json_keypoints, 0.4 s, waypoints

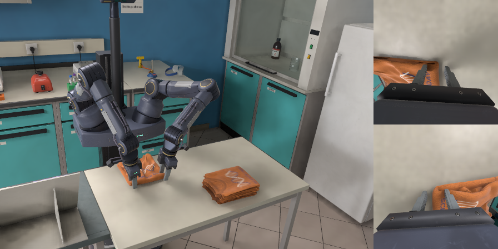R 461 -75 23, -14 12 -98, -99 -2 14, 44. L 458 80 25, -13 -12 -98, 99 -2 -13, 45. Base. Camera 1613 -454 898, -79 44 -43, 46 89 6
{"right": {"points": [477.1, -89.3, 141.2, 492.3, -74.0, 18.9, 428.8, -75.2, 27.7]}, "left": {"points": [473.9, 93.8, 142.6, 489.7, 79.2, 20.3, 425.7, 80.5, 28.9]}, "base": [0.0, 0.0, 0.000]}

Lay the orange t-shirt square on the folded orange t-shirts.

{"right": {"points": [477.2, -89.5, 135.6, 492.4, -74.6, 13.2, 428.9, -75.5, 22.0]}, "left": {"points": [474.3, 94.9, 136.1, 490.1, 79.7, 13.8, 426.1, 80.8, 22.4]}, "base": [0.9, 0.0, 0.000]}
